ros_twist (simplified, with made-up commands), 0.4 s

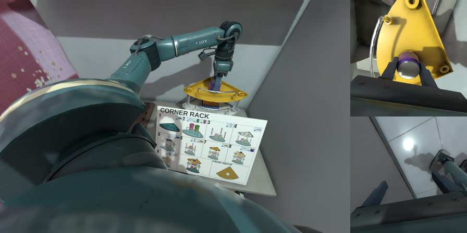R 32 -377 443, 1 -3 -100, -53 85 -3, 110. L 536 336 1087, 0 0 -100, 73 68 -1, 50. Base. Head 52 46. Camera 79 63 1387, 43 55 -72, 78 -62 0

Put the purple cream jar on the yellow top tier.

right_twist: {linear: {x: 0.000, y: 0.000, z: 0.000}, angular: {x: 0.00, y: 0.00, z: 0.00}}
right_gripper: {position: 0.110}
left_twist: {linear: {x: 0.000, y: 0.000, z: -0.008}, angular: {x: 0.00, y: 0.00, z: 0.00}}
left_gripper: {position: 0.046}
cmd_vel: {linear: {x: 0.000, y: 0.000}, angular: {z: 0.000}}
head: {pan: 0.00, tilt: 0.00}
